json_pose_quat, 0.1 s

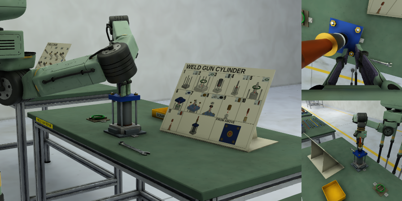R 637 31 176, 10 10 -99, 26 -96 -7, 19. Base. Camera -196 -1355 408, 56 81 -17, 82 -57 0
{"arm": {"position": [0.637, 0.031, 0.176], "rotation": [0.044, -0.989, -0.127, -0.058], "gripper": 0.019}, "base": [0.000, 0.000, 0.000]}

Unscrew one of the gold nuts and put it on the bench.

{"arm": {"rotation": [0.043, -0.990, -0.121, -0.058], "gripper": 0.028}}
